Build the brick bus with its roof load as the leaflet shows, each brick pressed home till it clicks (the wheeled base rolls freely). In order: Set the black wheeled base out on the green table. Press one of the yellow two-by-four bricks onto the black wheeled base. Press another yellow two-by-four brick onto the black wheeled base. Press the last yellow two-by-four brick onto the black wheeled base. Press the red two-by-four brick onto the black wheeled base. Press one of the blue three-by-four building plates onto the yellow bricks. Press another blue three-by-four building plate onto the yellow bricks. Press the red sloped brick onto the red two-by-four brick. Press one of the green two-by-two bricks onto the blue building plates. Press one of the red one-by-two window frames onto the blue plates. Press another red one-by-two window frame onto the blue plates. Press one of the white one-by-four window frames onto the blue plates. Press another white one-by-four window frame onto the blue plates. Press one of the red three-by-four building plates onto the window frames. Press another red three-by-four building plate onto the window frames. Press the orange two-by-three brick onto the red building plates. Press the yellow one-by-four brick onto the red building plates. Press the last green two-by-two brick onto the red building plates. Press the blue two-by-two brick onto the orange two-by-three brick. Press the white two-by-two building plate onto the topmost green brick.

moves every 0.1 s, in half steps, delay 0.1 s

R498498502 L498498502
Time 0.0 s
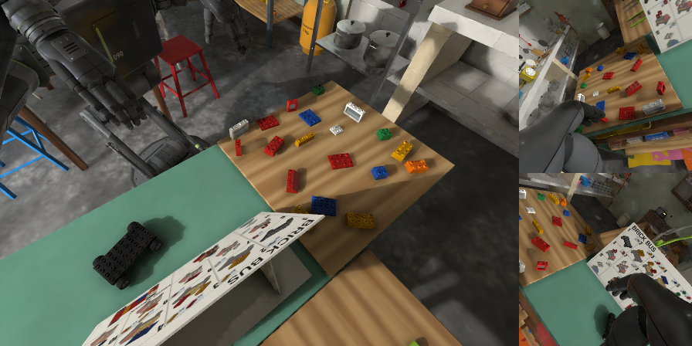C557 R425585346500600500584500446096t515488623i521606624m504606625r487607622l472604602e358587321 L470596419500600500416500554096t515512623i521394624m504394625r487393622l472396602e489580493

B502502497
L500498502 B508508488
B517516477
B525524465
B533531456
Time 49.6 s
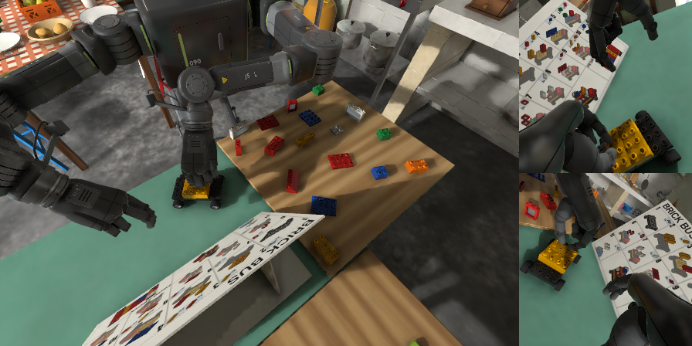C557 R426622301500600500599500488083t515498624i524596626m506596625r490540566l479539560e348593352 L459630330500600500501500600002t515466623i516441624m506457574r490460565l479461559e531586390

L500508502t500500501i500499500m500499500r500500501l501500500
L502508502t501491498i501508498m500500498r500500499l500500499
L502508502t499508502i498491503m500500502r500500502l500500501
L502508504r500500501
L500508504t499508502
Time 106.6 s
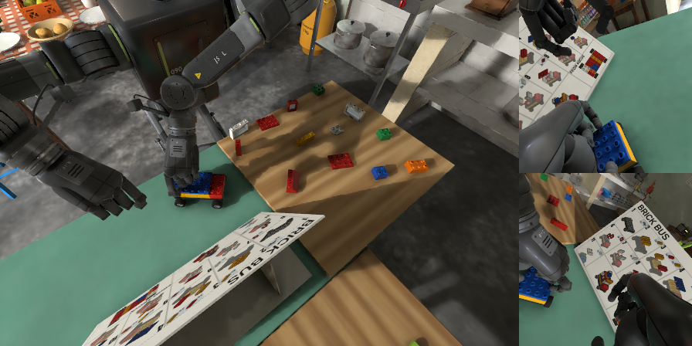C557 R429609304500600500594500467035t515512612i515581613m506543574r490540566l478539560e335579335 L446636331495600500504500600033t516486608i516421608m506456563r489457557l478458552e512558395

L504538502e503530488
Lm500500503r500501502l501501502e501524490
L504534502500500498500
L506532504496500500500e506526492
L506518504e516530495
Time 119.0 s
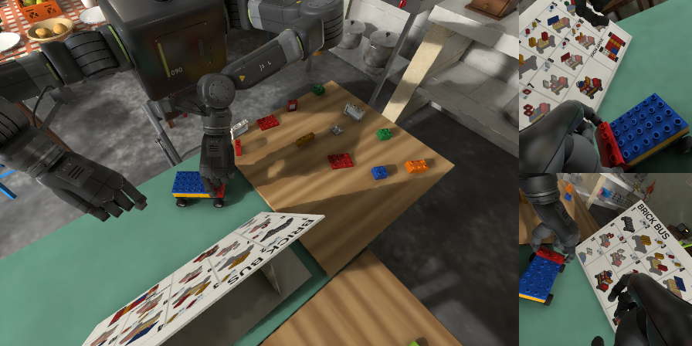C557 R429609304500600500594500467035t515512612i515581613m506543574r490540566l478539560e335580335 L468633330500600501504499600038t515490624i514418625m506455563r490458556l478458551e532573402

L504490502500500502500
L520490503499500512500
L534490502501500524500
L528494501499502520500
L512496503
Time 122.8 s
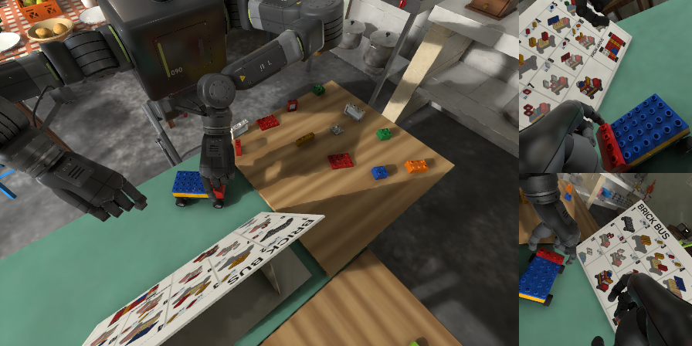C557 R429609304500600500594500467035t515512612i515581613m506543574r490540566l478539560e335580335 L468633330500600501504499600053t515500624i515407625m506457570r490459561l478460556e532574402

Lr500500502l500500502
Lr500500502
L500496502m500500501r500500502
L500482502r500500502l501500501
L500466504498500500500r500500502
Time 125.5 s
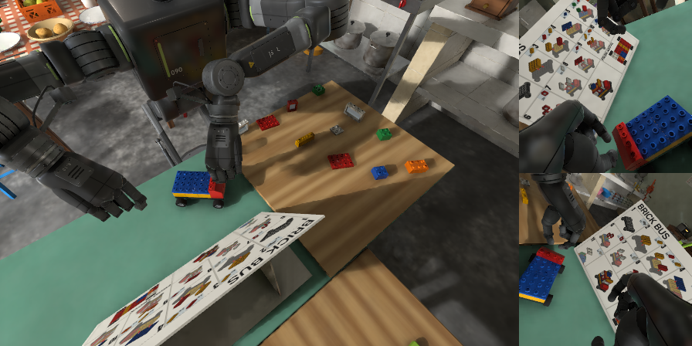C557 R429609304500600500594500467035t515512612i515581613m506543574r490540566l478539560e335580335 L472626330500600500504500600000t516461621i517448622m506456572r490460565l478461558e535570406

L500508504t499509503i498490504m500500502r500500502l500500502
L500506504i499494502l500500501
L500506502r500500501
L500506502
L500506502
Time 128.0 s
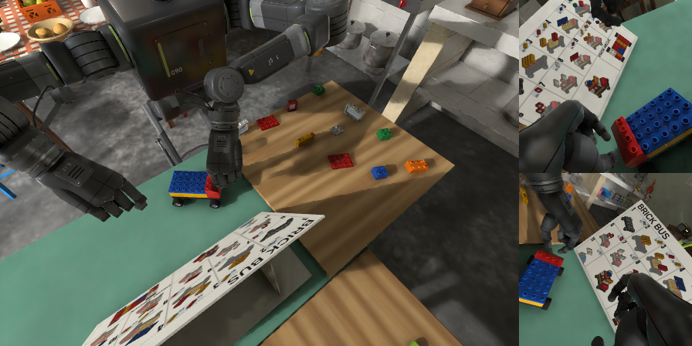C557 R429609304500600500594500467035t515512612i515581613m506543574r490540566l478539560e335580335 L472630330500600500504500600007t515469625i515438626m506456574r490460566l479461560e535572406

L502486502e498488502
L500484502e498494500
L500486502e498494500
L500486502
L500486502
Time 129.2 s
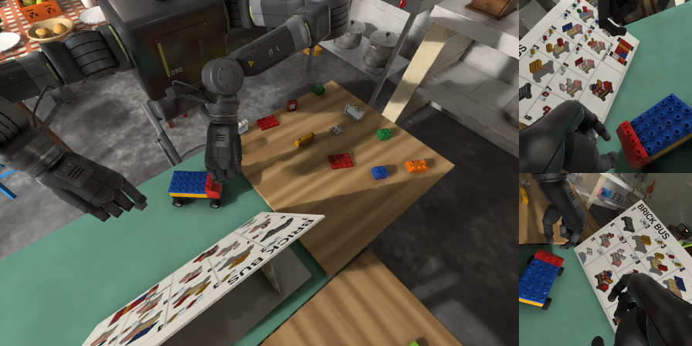C557 R429609304500600500594500467035t515512612i515581613m506543574r490540566l478539560e335580335 L472625330500600500504500600012t515472625i515433626m506457578r490460566l479461560e535569406

Lt500535498i506468498m497444543
Lt500525496i506477496m500442526
Li506489497m502466506
Lm503485499
hold
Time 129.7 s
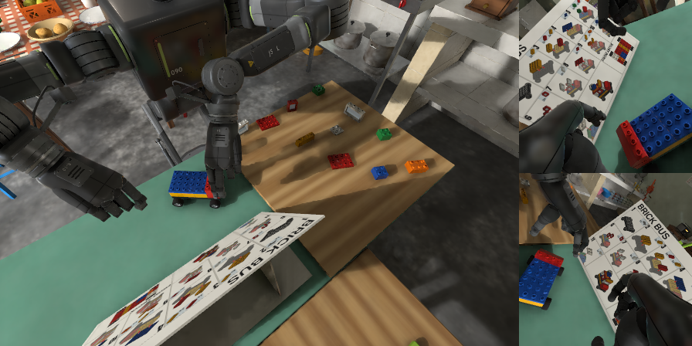C557 R429609304500600500594500467035t515512612i515581613m506543574r490540566l478539560e335580335 L472625330500600500504500600096t515511623i522397625m505398626r490460566l479461560e535569406

Lt500501500
hold
hold
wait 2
L490504503t500491501i500504500m500506500
L478512505i500504500
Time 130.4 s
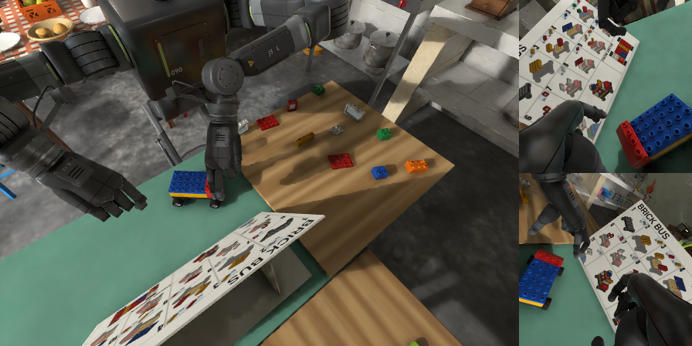C557 R429609304500600500594500467035t515512612i515581613m506543574r490540566l478539560e335580335 L472626330500600500504500600096t515511623i524398625m506395625r490460566l479461560e534569406

L474524505t500492501i500503500m500506500
L478528503m500506500
L486528503
L492520504t500499500
L498512504t500493501i500495499m500503501r500500499l500500499
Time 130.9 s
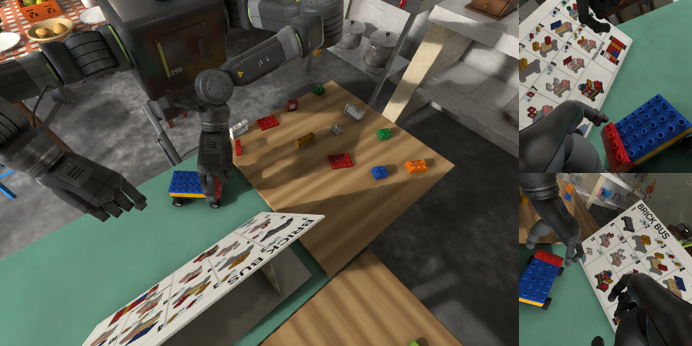C557 R429609303500600500594500467035t515512612i515581613m506543574r490540566l478539560e335580335 L467632331500600500504500600083t515503624i523405627m506404625r490460566l479461560e532573402

Lt500499500i501493498m500500501r499500500l501500500
L500498502t500501500i500497498r499500500l501500500
Li500499499m500499500r500500501
Li500499499
Lt500495500i501502498m500506499
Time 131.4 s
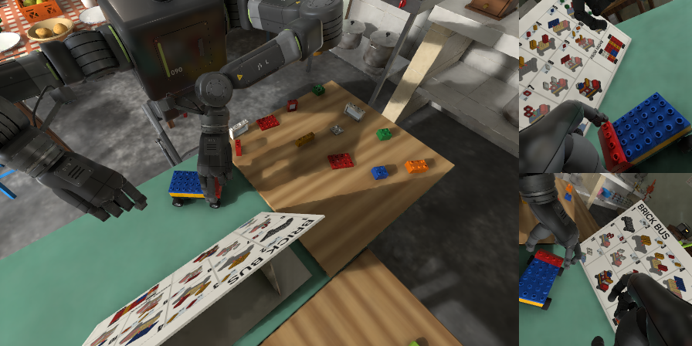C557 R429609304500600500594500467035t515512612i515581613m506543574r490540566l478539560e335580335 L466633331500600500504500600082t515502625i523405627m506404626r490460566l479461560e532573402

Lt500489500i501503498m500511500
Lt500489500i500495499m500512500
Lt500490500i500489499m500512500
Lt500490500m500510500
Lt500493500i500505500m500503499r500500499l500500499
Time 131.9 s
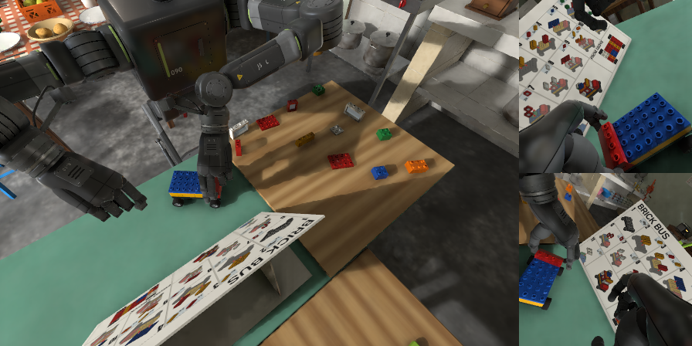C557 R429609304500600500594500467035t515512612i515581613m506543574r490540566l478539560e335580335 L466633331500600500504500600069t515491625i524398626m506416626r490460566l479461560e532573402

Lt501478497i499515502m500510497r500500497l500500498
Lt503463492i499522502m499517495l500500497
Lt503462491i499518501m499520495r500500497
Lt503463490i499515499m499527493r500500497l501500497
L500496502t502464490m500528493r500500497
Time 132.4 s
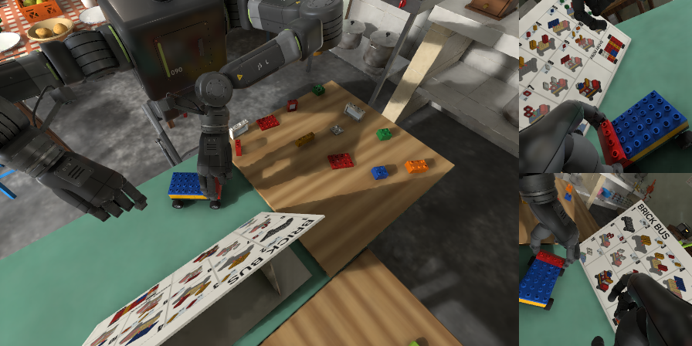C557 R429609304500600500594500467035t515512612i515581613m506543574r490540566l478539560e335580335 L466633331500600500504500600057t516486624i523413627m506414625r490460563l479461556e532573402

Lm500528493r500500497l501499498
Lt502463489r500500497l500500498
hold
Lr500499497l500500498
hold
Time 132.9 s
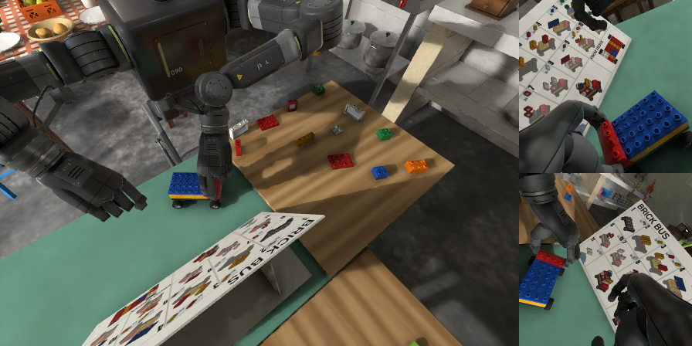C557 R429609304500600500594500467035t515512612i515581613m506543574r490540566l478539560e335580335 L466633331500600500504500600057t516486624i523413627m506414625r490460559l479461554e532573402

hold
L500504502r500499499l500499499
L500510502
L502512504
L502516504502500500500t501462489i500512499r499499499l500499499
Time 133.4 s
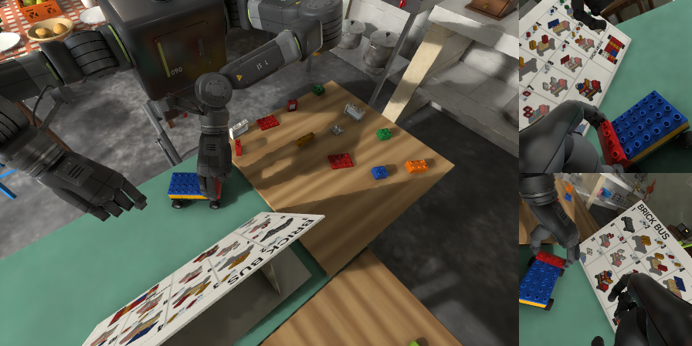C557 R429609304500600500594500467035t515512612i515581613m506543574r490540566l478539560e335579335 L466633331500600499504501600057t516486624i523414627m506415625r490459557l478460552e532574402

L502520502
L502522502
hold
Lt503461490i499512500m499524495r500499500
L502510504
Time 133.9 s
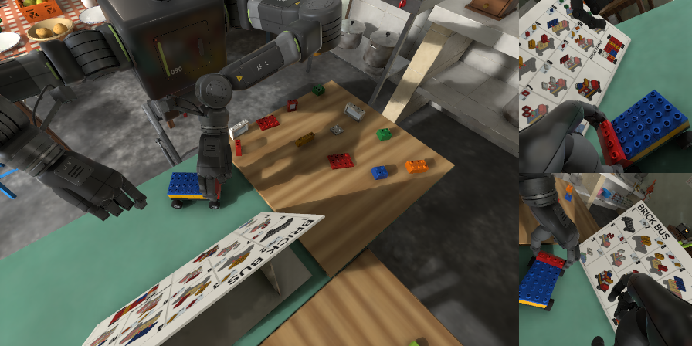C557 R429609304500600500594500467035t515512612i515581613m506543574r490540566l478539560e335580335 L466634330500600500504500600057t516487624i523414626m506415625r490458556l478459551e531574402

L502500504500500498500
L504500504
L504500502
L502500502500498500500
Le496494498
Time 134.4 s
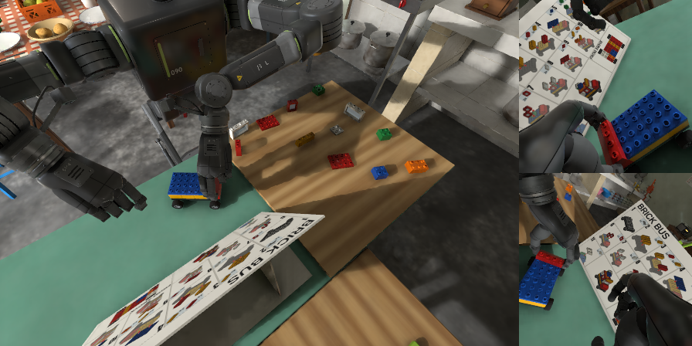C557 R429609304500600500594500467035t515512612i515581613m506543574r490540566l478539560e335580335 L466634331500600500504500600057t516486624i523413626m506414625r490457556l478459551e532574402

hold
hold
hold
hold
L502506502502500502500
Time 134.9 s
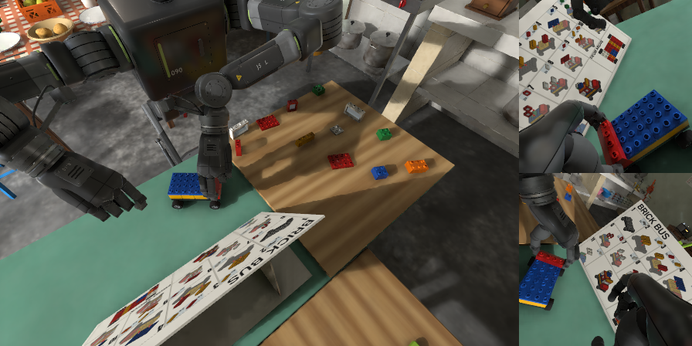C557 R429609304500600500594500467035t515512612i515581613m506543574r490540566l478539560e335580335 L466634331500600500504500600057t516486624i523413626m506414625r490457556l478459551e531573402

L502512502502500504500
L502516502502500506500
L502520502
L504522502
L504524502
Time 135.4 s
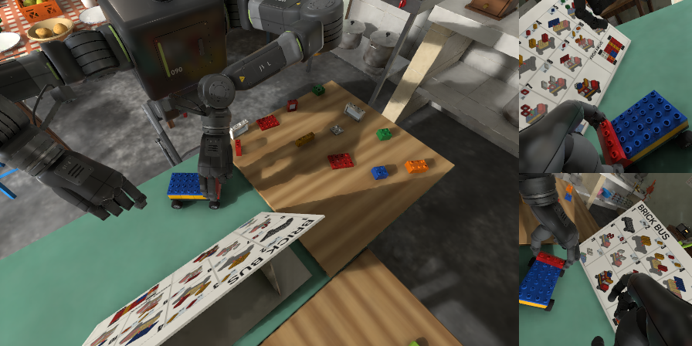C557 R429609304500600500594500467035t515512612i515581613m506543574r490540566l478539560e335580335 L466634331497600499504501600057t516486624i523413626m506414625r490457556l478459551e532574402

L504526502504498500500
L504526502
hold
L502512502
L502500504500500496500
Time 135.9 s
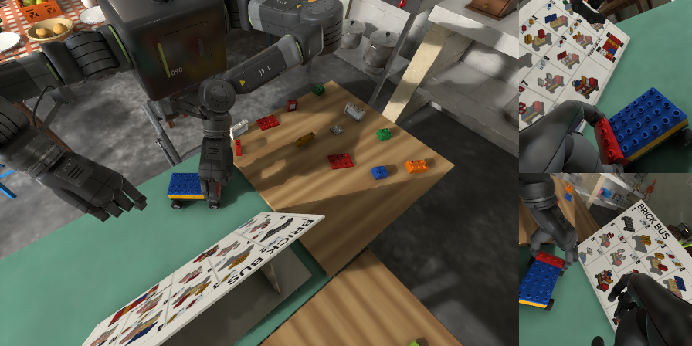C557 R429609304500600500594500467035t515512612i515581613m506543574r490540566l478539560e335580335 L466636330497600500504500600056t516485624i523414626m506416625r490457556l478459551e532576402

L502492504498500492500
L500490504
hold
hold
hold
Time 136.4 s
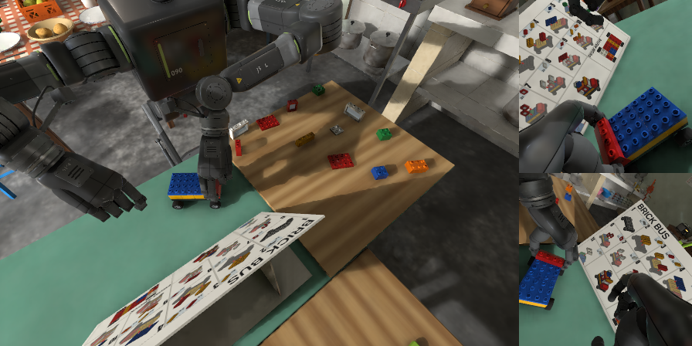C557 R429609304500600500594500467035t515512612i515581613m506543574r490540566l478539560e335580335 L466635331500600500504500600057t517486624i523413626m505415626r490457556l478459551e532574402

hold
hold
L502500502t500480497i500507500m500513498
L502502502t501500500i500500501m500501500
Lt500501500i500499500m500499500
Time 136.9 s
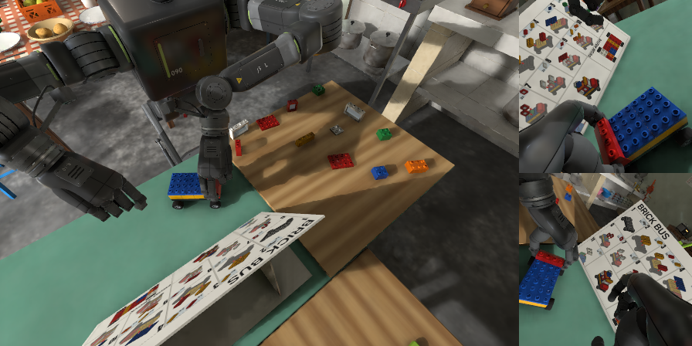C557 R429609304500600500594500467035t515512612i515581613m506543574r490540566l478539560e335580335 L467635331500600500504500600059t517487625i523413627m505414626r490457556l478459551e532574402

Lt500501500i500498500m500498500
L500496502t500501500i500498500m500498500
L500492502t500501500i500497500m500498500
L500476502t499511499i500493500m500492499r500501502l500500502
L500462504t498513500i501489499m501493500r500502506l500501503
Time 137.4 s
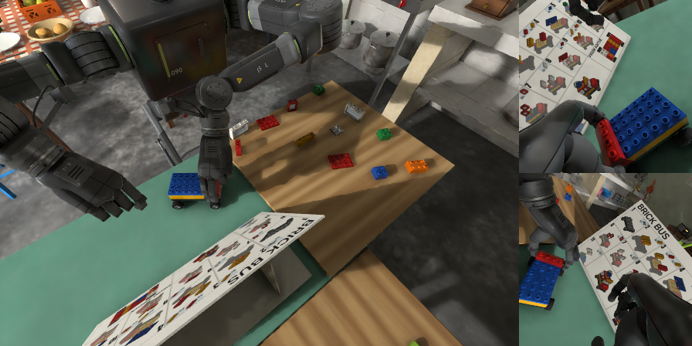C557 R429609304500600500594500467035t515512612i515581613m506543574r490540566l478539560e335580335 L466635331500600500504500600065t517490625i523409627m505411626r490457556l478459551e532574402

L500452504t498510500m501496500r500501505l501502506e496470506
L500456504t499503500i501496499
L500470502i500501500r500500502l500500503
L500488502i500503500r500500502l500500502
Li500504500r500500502l500500502
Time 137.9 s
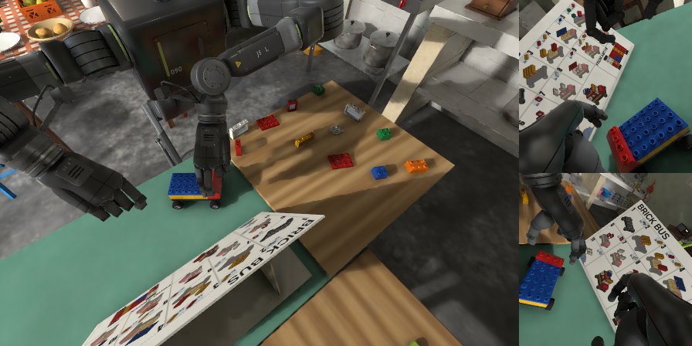C557 R429609304500600500594500467035t515512612i515581613m506543574r490540566l478539560e335579336 L466626331500600500504500600082t515501624i524400626m506406626r490459562l478460557e531569403

L502498502i500504499r500500502
Li500504499r500500502
L507498512t500494500i500502500m500505500r500501502l501500501
L521496529t500489500i500506500m500511500
L539494550500506500500t500488500i500511500m500512500
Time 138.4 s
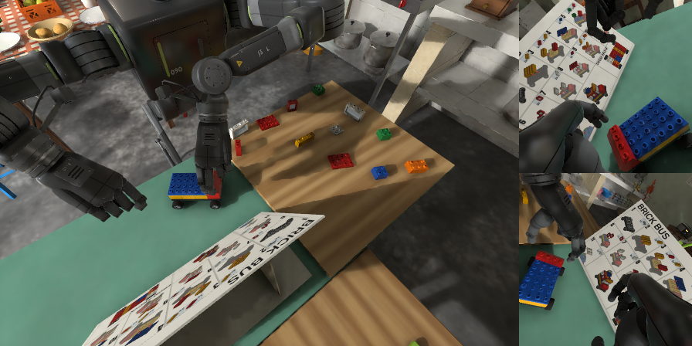C557 R429609304500600500594500467035t515512612i515581613m506543574r490540566l478539560e335579335 L467626332500600500504500600075t516498624i524406625m506408626r490459565l479461559e532569404

L554494571500512500500t499495500i500511500m500506500e559498565
L566494586500518500500t499496500i500505500m500505500e570498588
L573496596500522500500t500501500m500501500
L577496602500528500500t500491500i500503500m500505499r500500499l500500499
L579500604502530500500t500499500i500502500m500501500r500500501l500501500
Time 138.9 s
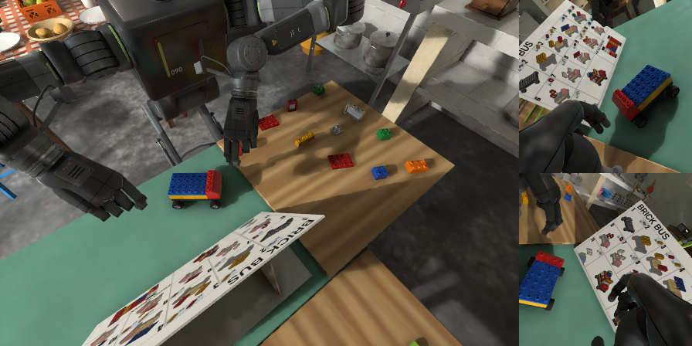C557 R429609304500600500594500467035t515512612i515581613m506543574r490540566l478539560e335579336 L485625354500600499521501598055t515488624i524417625m506419626r490460566l479461559e551570429

L579500602502532500500t500494500i500504500m500504499r500500499
L579502602502534500500t500502500i500501500m500499500r500500501l500500501e537528644
L579502604502534500500t500501500i500501500e524530651
L579504604502534500500e508538645
L581504602502536500500e495536638
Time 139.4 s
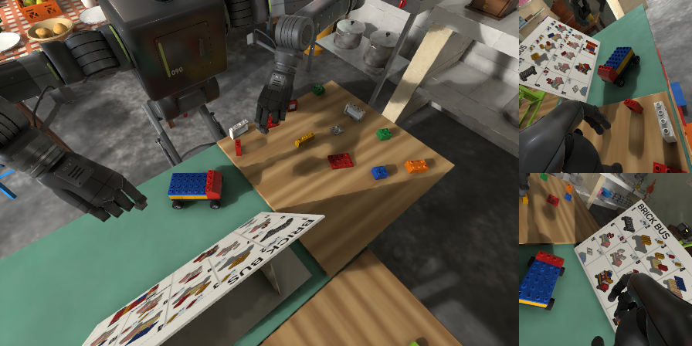C557 R429609304500600500594500467035t515512612i515581613m506543574r490540566l478539560e335580336 L506625381500600499548500588051t515486624i524420626m506420625r490460566l479461560e560579467

L579508602502536500500
L579508600500534500500
L579510602502534500500
L581512602502532500500
L581514602502530500500
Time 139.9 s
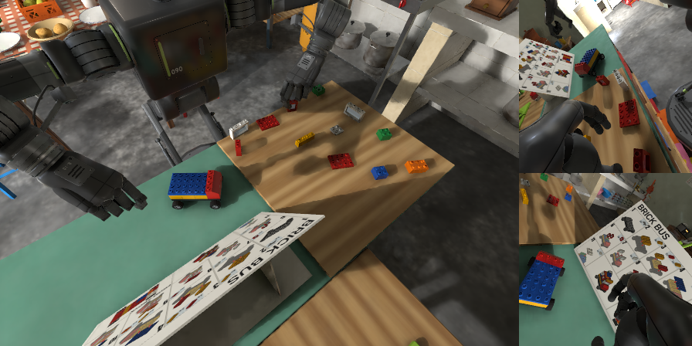C557 R429609304500600500594500467035t515512612i515581613m506543574r490540566l478539560e335580336 L526628407500600499572500570051t515486624i524420626m506420625r490460566l479461560e553587498

L577518596502528500500
L573520590502524500500
L562520577502518500500
L553520565502512500500
L541520550
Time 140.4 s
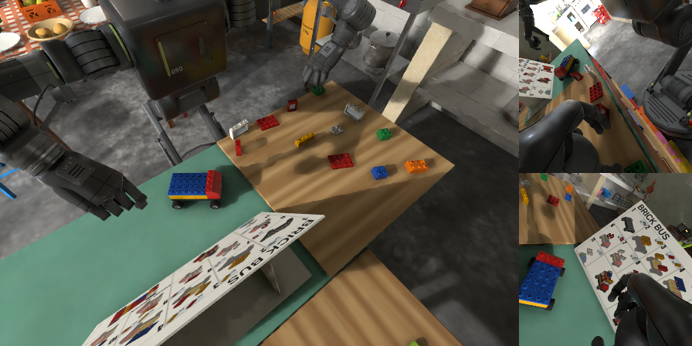C557 R429609304500600500594500467035t515512612i515581613m506543574r490540566l478539560e335580336 L543633428500600499583501556051t515486624i524420626m506420625r490460566l479461560e544590512

L528518536
L517512521
L508506508
L502500502
hold
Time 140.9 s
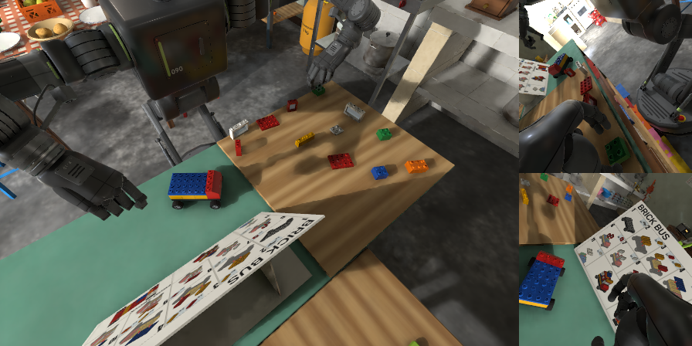C557 R429609304500600500594500467035t515512612i515581613m506543574r490540566l478539560e335580336 L547636434500600500584500555051t515486624i524420626m506420625r490460566l479461560e542590515

hold
L500498498500502500500
Le504506498
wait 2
L502510500500498500500
L504524500
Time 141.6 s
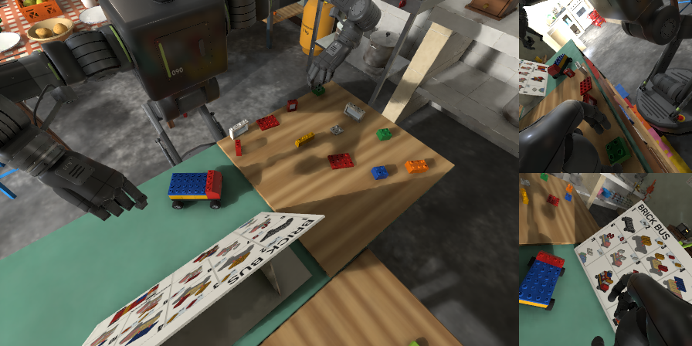C557 R429609304500600500594500467035t515512612i515581613m506543574r490540566l478539560e335580335 L547636433500600500584500554051t515486624i524420626m506420625r490460566l479461560e543591515

L504530500
L502524500
L500514500
hold
hold
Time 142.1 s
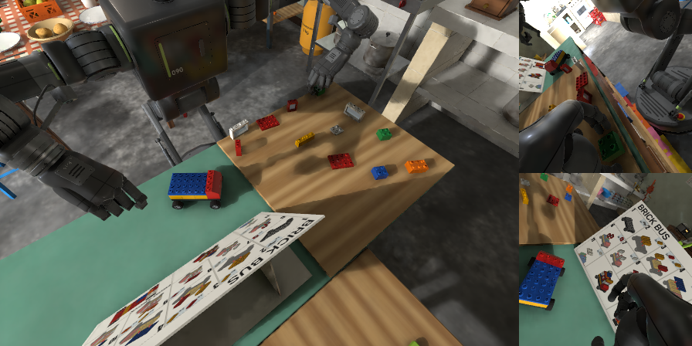C557 R429609304500600500594500467035t515512612i515581613m506543574r490540566l478539560e335580335 L548642433500600500584500555051t515486624i524420626m506420625r490460566l479461560e543591515

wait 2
L500498498
L498498496
hold
L500500498
hold
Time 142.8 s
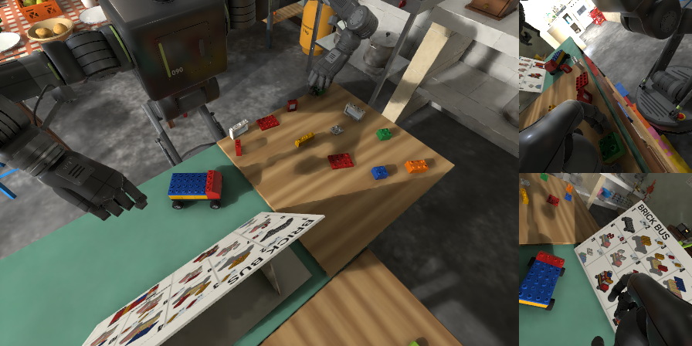C557 R429609304500600500594500467035t515512612i515581613m506543574r490540566l478539560e335580335 L548642433500600500584500555051t515486624i524420626m506420625r490460566l479461560e543591514

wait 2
Lt500494500i500506500m500505500
L498500502502500498500t500489500i500511500m500511500
Lt500488500i500512500m500512500
L500500500500500500500t500489500i500513500m500512500
Lt500490500i500506500m500511500
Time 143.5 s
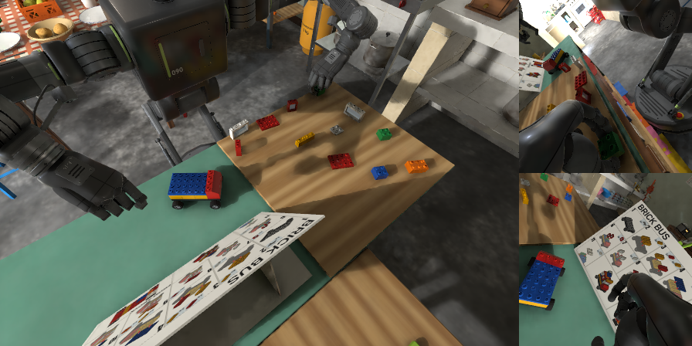C557 R429609304500600500594500467035t515512612i515581613m506543574r490540566l478539560e335580335 L548642433500600500584499555029t515476625i524432626m506432625r490460566l479461560e543591514

Lt501495499i500503499m500502499r500500499
Lt502479493i498509497m500508496r500500497l500500498
L500498500t504465485i498516494m499514492l501500497
L500494500t504462483i497519493m499517492r500500497
L498482498t504462483i497522492m499520491r500500497l501499497
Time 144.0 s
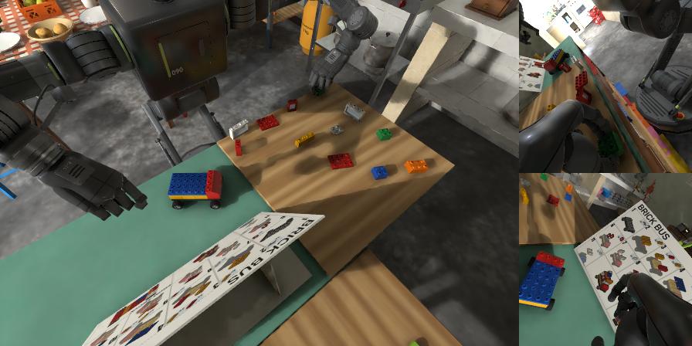C557 R429609304500600500594500467035t515512612i515581613m506543574r490540566l478539560e335580335 L548642433500600500584500555025t515473624i524433625m506433625r490460563l479461557e543591514

L496468496t504463484m499520492r500500497
L485460485r500500497l500500498
L470460468500496500500r500500497l500500498
L451462447500490500500
L436464431500484500500r500499497l500499498
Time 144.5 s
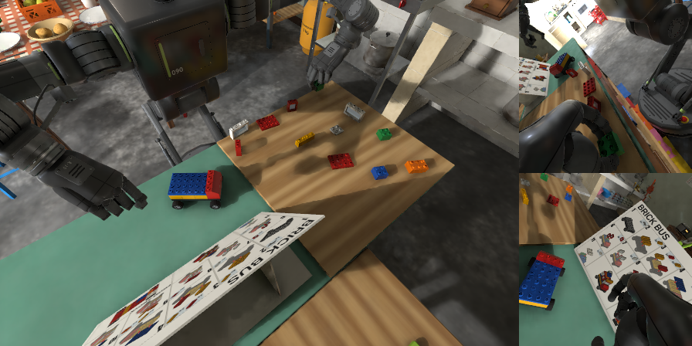C557 R429609304500600500594500467035t515512612i515581613m506543574r490540566l478539560e335580335 L542633427501600500582500558025t515473624i523433625m506433625r490460559l479460554e545590511

L424468418500480500500
L418474414500478500500e537486444
L418478414500474502500r500499499l500499498e537480434
L418480414498472502500e536474424
L418484414498472500500
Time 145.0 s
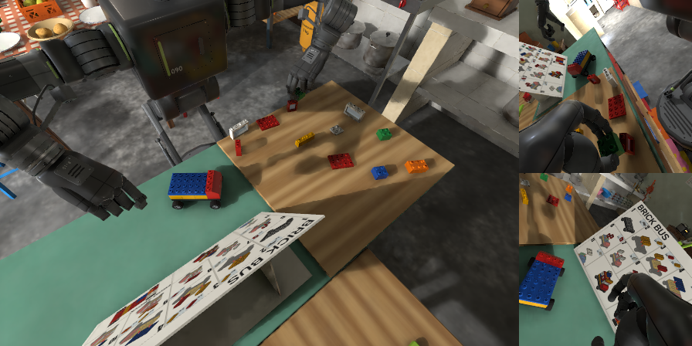C557 R429609304500600500594500467035t515512612i515581613m506543574r490540566l478539560e335579336 L521627405500600501568499573025t515473624i523433625m506433625r490459557l478459551e554586495

L418484412498470500500r499499499
L416486412498470500500
L416488412498468500500e519460373
L416488412498468500500e507454364
L416490412498468500500e492452355
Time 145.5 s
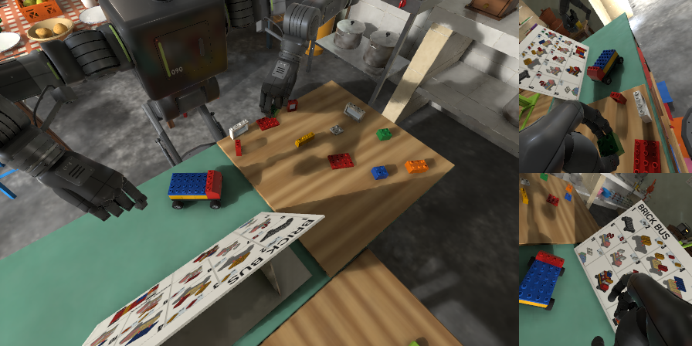C557 R429609304500600500594500467035t515512612i515581613m506543574r490540566l478539560e335580335 L502624384501600501548499587025t515473624i523433625m506433625r490458556l478458551e560579472

L416492412498468500500e476454351
L416494412498470500500e460456352
L418496412498470500500
L418498412498470500500
L418500412498472500500t503463484r500499500
